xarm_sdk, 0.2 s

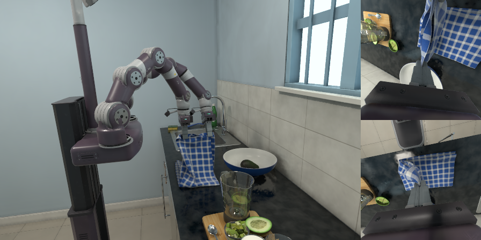R 375 104 1140, 0 0 -100, 0 100 0, 4. L 513 105 1136, 0 -44 -90, 0 90 -44, 4. Camera 213 -1038 1513, 12 96 -24, 99 -14 -6
right.set_servo_cartesian([375.3, 104.2, 1139.8, -180.0, -0.1, -179.7])
right.set_gripper_position(34)
left.set_servo_cartesian([513.4, 104.9, 1135.8, -154.0, -0.3, -179.9])
left.set_gripper_position(33)

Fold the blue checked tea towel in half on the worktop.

right.set_servo_cartesian([375.3, 106.0, 1137.8, -180.2, 0.0, -179.8])
right.set_gripper_position(0)
left.set_servo_cartesian([513.6, 107.5, 1133.2, -154.2, -0.2, -179.8])
left.set_gripper_position(0)
